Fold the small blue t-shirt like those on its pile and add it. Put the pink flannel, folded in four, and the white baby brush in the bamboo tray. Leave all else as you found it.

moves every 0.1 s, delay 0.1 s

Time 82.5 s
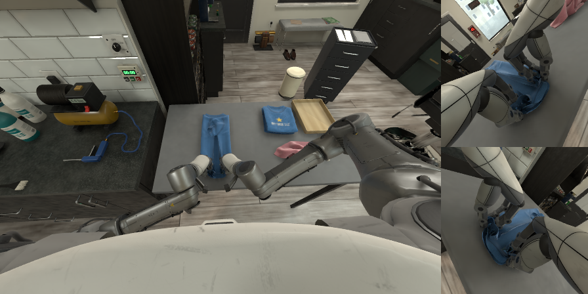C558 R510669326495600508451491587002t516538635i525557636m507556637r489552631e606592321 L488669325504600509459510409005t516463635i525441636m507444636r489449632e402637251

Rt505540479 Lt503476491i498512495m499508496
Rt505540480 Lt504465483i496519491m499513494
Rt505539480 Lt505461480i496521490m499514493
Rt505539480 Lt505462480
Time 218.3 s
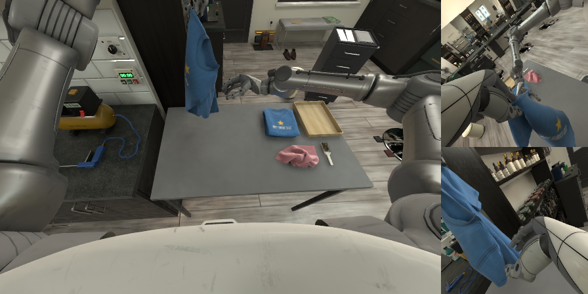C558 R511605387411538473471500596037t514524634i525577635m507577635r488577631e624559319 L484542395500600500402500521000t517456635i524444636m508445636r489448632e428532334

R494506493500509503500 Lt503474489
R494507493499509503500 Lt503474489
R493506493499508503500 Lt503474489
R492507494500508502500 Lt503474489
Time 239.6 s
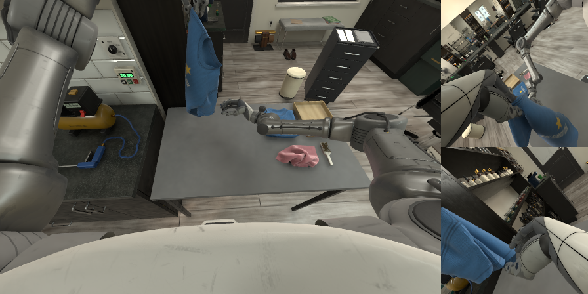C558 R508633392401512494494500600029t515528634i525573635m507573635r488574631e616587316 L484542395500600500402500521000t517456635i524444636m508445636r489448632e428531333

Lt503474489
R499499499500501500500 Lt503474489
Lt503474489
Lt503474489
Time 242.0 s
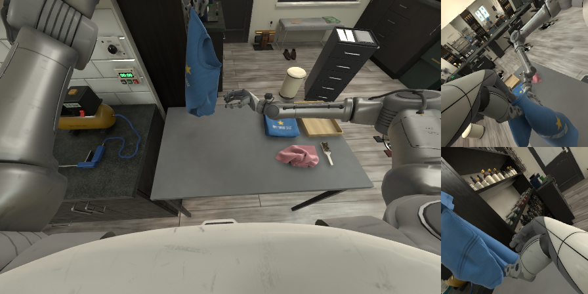C558 R512619391403523492492500600037t514524634i525578635m507577635r488578631e622567319 L484542395500600500402500521000t517456635i524444636m508445636r489448632e428531333

R498471498501499494500 Lt503474489
R498470498501498494500 Lt503474489
R498472498501498494500 Lt503474489
R499474498501498494500 Lt503474489
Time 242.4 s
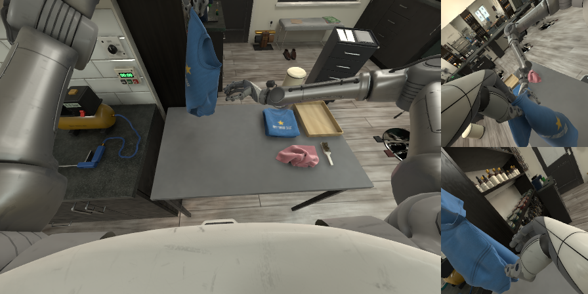C558 R512609390405530492491500600037t514524634i525578635m507577635r488578631e621549322 L484542395500600500402500521000t517456635i524444636m508445636r489448632e428531333

R499478498501498494500 Lt503474489
R498484498500498494500 Lt503474489
R497490498500499495500 Lt503474489
R493495498 Lt503474489
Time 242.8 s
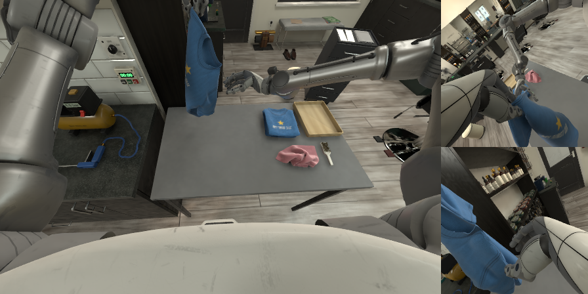C558 R512600390408538490489500599037t514524634i525578635m507577635r488578631e619534323 L484542395500600500402500521000t517456635i524444636m508445636r489448632e428531333

R488498498 Lt503474489
R482500498 Lt503474489
R478501497 Lt503474489
R476502496 Lt503474489
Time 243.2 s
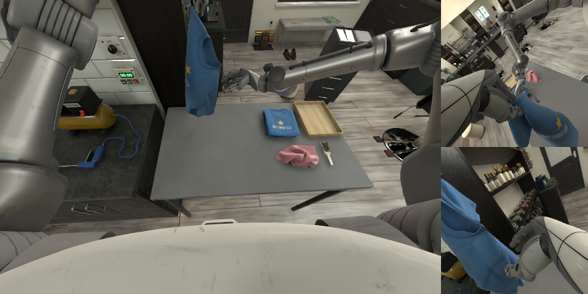C558 R509599390409540489488500599037t514524634i525578635m507577635r488578631e614530325 L484542395500600500402500521000t517456635i524444636m508445636r489448632e428531334

R476501497 Lt503474489
R481502497 Lt503474489
R486501498 Lt503474489
Lt503474489
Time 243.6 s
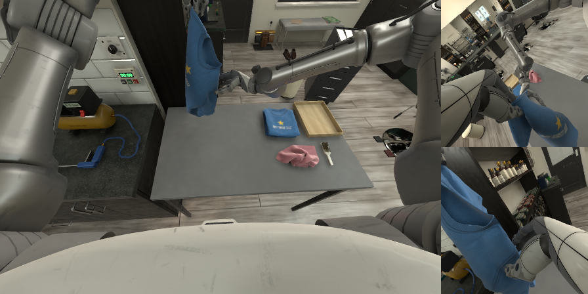C558 R499600389409541489488500599037t514524634i525578635m507577635r488578631e606528330 L484542395500600500402500521000t517456635i524444636m508445636r489448632e428531333

Lt503474489
Lt503474489
Lt503474489
R499499498 Lt503474489
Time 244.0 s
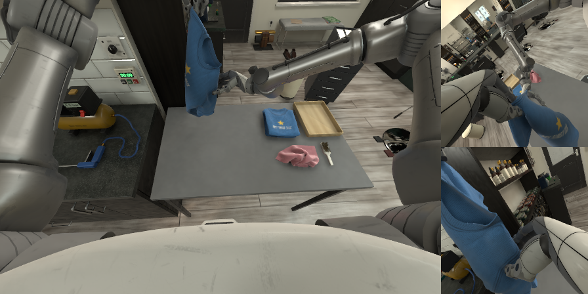C558 R498600389409541489488500599037t514524634i525578635m507577635r488578631e604528330 L484542395500600500402500521000t517456635i524444636m508445636r489448632e428531333

Lt503474489
Rt501504500i500499500m500498500r500498500 Lt503474489
R501499497t501507500i500496500m500495500r500495500 Lt503474489
R502499496m500495500r500495500 Lt503474489
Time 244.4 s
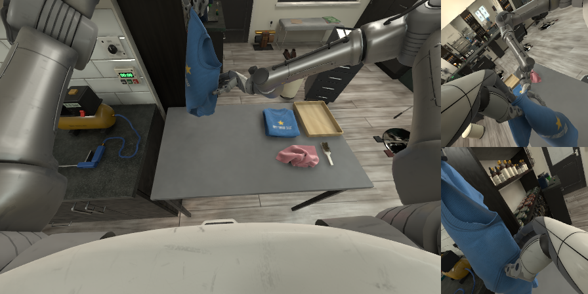C558 R498600389409541489488500599034t515526634i525577635m507576635r488577631e604528330 L484542395500600500402500521000t517456635i524444636m508445636r489448632e428531333

R502499495t501505500i500495500m500495500r500495500 Lt503474489
R502499494t501504500i500495500m500495500r500495500 Lt503474489
R502499494t501504500m500495500r500495500 Lt503474489
R501499494t501504500i500495500m500494500r500495500 Lt503474489
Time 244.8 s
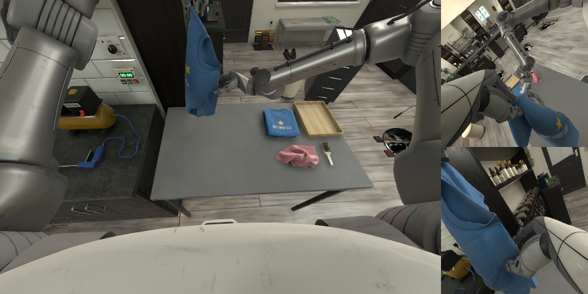C558 R499600387409541489488500599021t516533634i525571635m507569636r488570632e605528330 L484542395500600500402500521000t517456635i524444636m508445636r489448632e428531333

Rt501504500i500495500m500494500r500495500 Lt503474489
R500498498t501504500i500495500m500494500r500494500 Lt503474489
Rt501504500i500495500m500494500r500494500 Lt503474489
Rt501504500i500495500m500494500r500494500 Lt503474489
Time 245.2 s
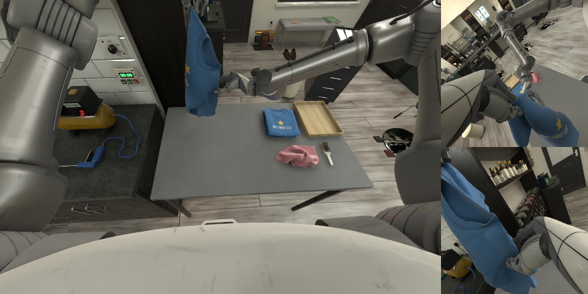C558 R499600386409541489488500599009t516538634i525565635m507562636r488563632e606527329 L484542395500600500402500521000t517456635i524444636m508445636r489448632e428531333

Rt501504500i500495500m500494500r500494500 Lt503474489
Rt501504500i500495500m500494500r500494500 Lt503474489
Rt501504500i500495500m500494499r500494500 Lt503474489
Rt501506500i500494500m500494499r500495500 Lt503474489
